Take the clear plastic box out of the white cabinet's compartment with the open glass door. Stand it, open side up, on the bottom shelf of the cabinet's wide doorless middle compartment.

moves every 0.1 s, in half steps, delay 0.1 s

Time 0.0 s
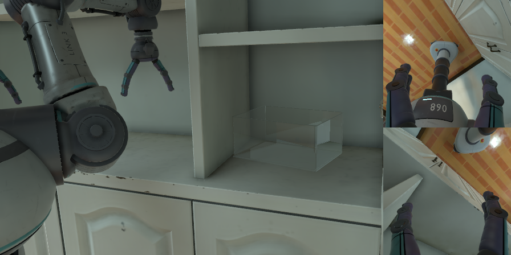C513 R476520452500600500406500466083t500450596i508549597m492549597e443477407 L404520431500600500594500534083t500550596i508451597m492451597e363489396

hold
R500500498502504502500t500504500i500496500m500496500
R502500496504512506500t500507500i500493500m500493500
R504502490505522512500t500510500i500490500m500490500
R509504486505528514500t500511500i500490500m500490500
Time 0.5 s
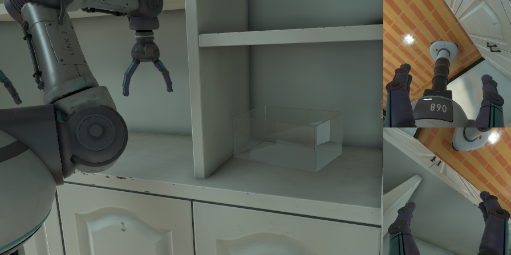C513 R476521452495600503403496475074t500457596i508542597m492542597e444476407 L404520431500600500594500534083t500550596i508451597m492451597e363489396

R511506482505530516500t500509500i500489500m500489500
R511508478507530516500t500507500i500489500m500489500
R513510479507532516500t500505500i500489500m500489500e500498496
R517510479507532516500t500505500i500495500m500495500e500500502
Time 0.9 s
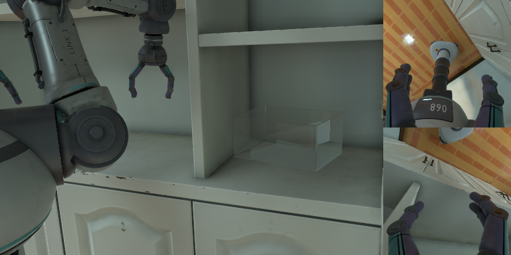C513 R479523447485598510401485497052t500466597i508530597m492530597e445475405 L404520431500600500594500534083t500550596i508451597m492451597e363489396

R521510479507530516500t500506500i500496500m500496500e506500502
R525512479507530516500t500507500i500497500m500497500e510500506
R527514481507532516500t500502500i500495499m500495499e514498509
R529514483507532516500t500515497i500484497m500484497e520498511
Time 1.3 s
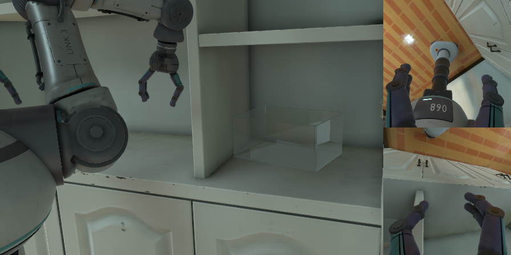C513 R484525443476595521406472519041t500472597i508525597m492525597e447475406 L404520431500600500594500534083t500550596i508451597m492451597e363489396

R533514487507530516500t500499500i500499500m500499500e523502517
R536516492507530516500t500500499e529502519
R538516496507532516500t500498500i500505501m500505501
R538516500507532516500t500499500i500504500m500504500
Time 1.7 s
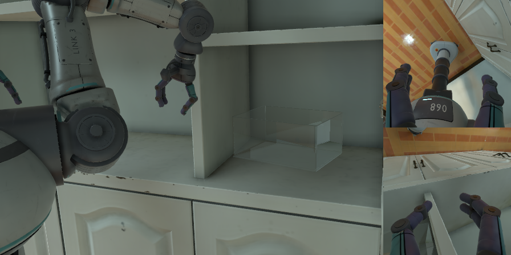C513 R491529441471590532417459538036t500475596i508522597m492522597e453475410 L404520431500600500594500534083t500550596i508451597m492451597e363489396

R540514504507530516500i500502500m500502500e537506526
R542514506507530516500e537510530
R542514510507532516500
R542514512507532516500
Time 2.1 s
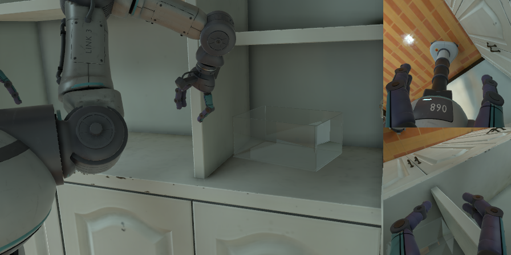C513 R500532443469584545434447553038t500475596i508524597m492524597e462476414 L404520431500600500594500534083t500550596i508451597m492451597e363489396

R543514514507530516500
R543514516507530516500
R543514520507532516500
R543514522507532516500
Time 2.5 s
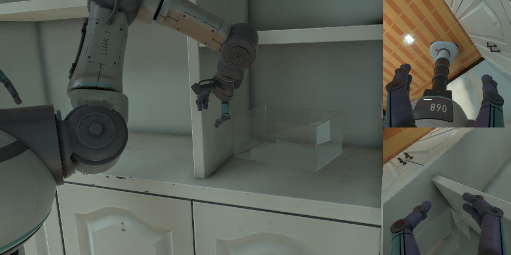C513 R509535446470578555452438562038t500475596i508524597m492524597e470478416 L404520431500600500594500534083t500550596i508451597m492451597e363489396

R543514522507530516500
R543512524507530514500
R543512526507532514500
R543514526507532516500
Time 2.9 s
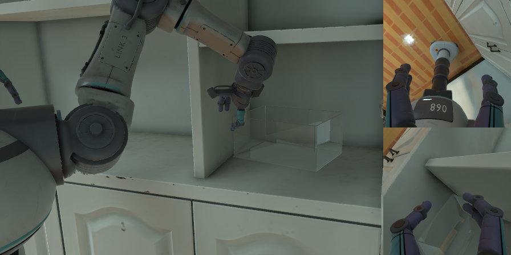C513 R519538452476571567479429567038t500475596i508524597m492524597e481482418 L404520431500600500594500534083t500550596i508451597m492451597e363489396

R545514528507532516500
R545512530507532516500
R545512530507530516500
R545512530509530516500
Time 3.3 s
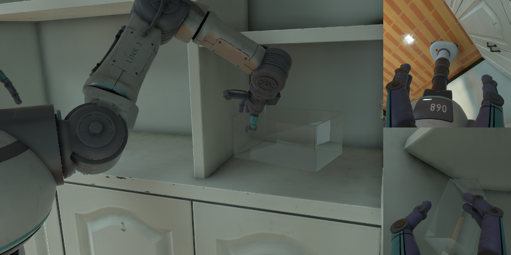C513 R529541459484564575504424565038t500475596i508524597m492524597e488486420 L404520431500600500594500534083t500550596i508451597m492451597e363489396

R547512532507532516500
R547512534507532516500
R543512532507530514500
R537510528507526512500
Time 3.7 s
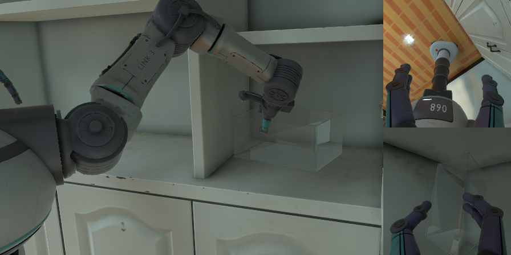C513 R539543465494559581526423558038t500475596i508524597m492524597e493490421 L404520431500600500594500534083t500550596i508451597m492451597e363489396

R531508523506520510500
R523506519504516508500
R516502511502510506500
hold
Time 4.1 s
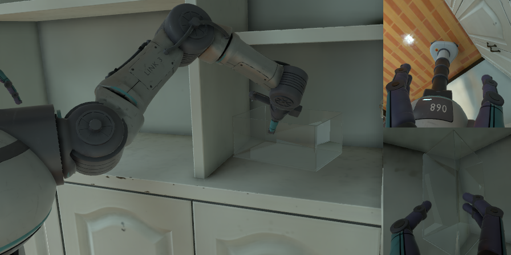C513 R545545470501556583540424551038t500475596i508524597m492524597e497495422 L404520431500600500594500534083t500550596i508451597m492451597e363489396

hold
R500500504
R499500522
R500502540500502498500
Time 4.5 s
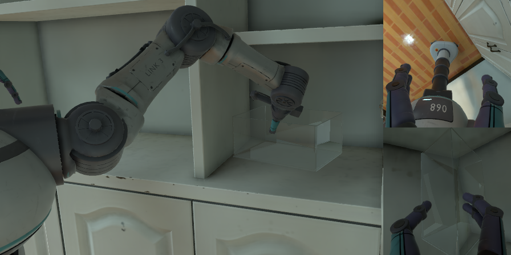C513 R545545471502556583540424551038t500475596i508524597m492524597e497496422 L404520431500600500594500534083t500550596i508451597m492451597e363489396

R502514544
R504528538
R503534522
R500534504
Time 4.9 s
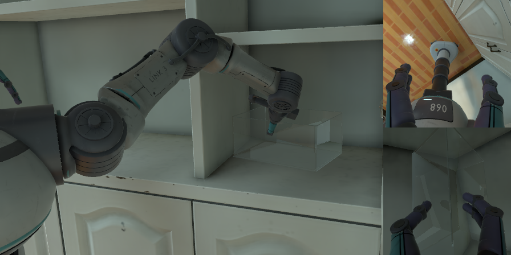C513 R546549480503556583540423550038t500475596i508524597m492524597e498501425 L404520431500600500594500534083t500550596i508451597m492451597e363489396

R495520486498496502500
R491506472494494506500
R488500459490494508500
R484500451488492509500
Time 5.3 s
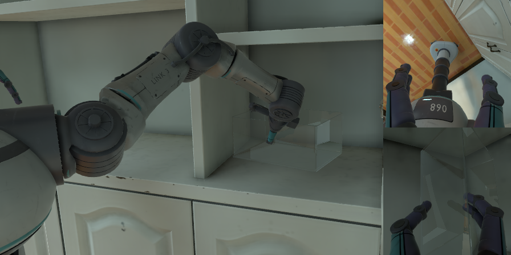C513 R545553476499558581540426554039t500475596i508525597m492524597e499502425 L404520431500600500594500534083t500550596i508451597m492451597e363489396

R482500447485490511500e499480486
R484500447486492509500i500497500
R484500447486492509500
R482500447486490509500i500496499
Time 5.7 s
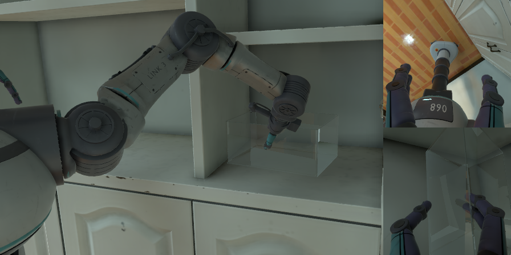C513 R541553464488567573542437565039t500475596i508527597m492524597e498497423 L404520431500600500594500534083t500550596i508451597m492451597e363489396

R484500447486490509500
R484502449488492509500i500495499
R486502459492494506500
R491500474498494502500
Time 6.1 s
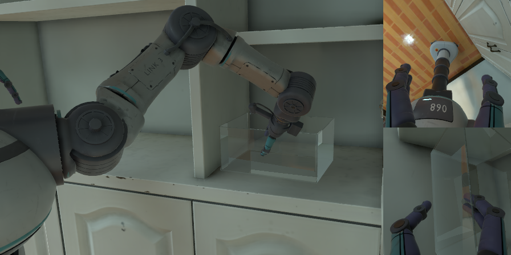C513 R537554453480572566542445572038t500475596i508525596m492524597e497495422 L404520431500600500594500534083t500550596i508451597m492451597e363489396

R500500492
R508500508498498498500i500497500
R506500510498500498500i500499500
Ri500501501
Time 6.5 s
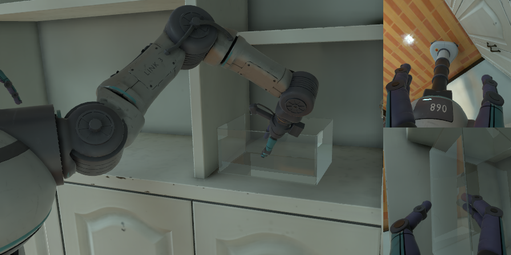C513 R538554453479573565540445574037t500475596i508522596m492524597e498496422 L404520431500600500594500534083t500550596i508451597m492451597e363489396

Ri500502501
hold
Rt500502500i500498500m500498500
R504500504t500505500i500495500m500495500
R506502508i500494500
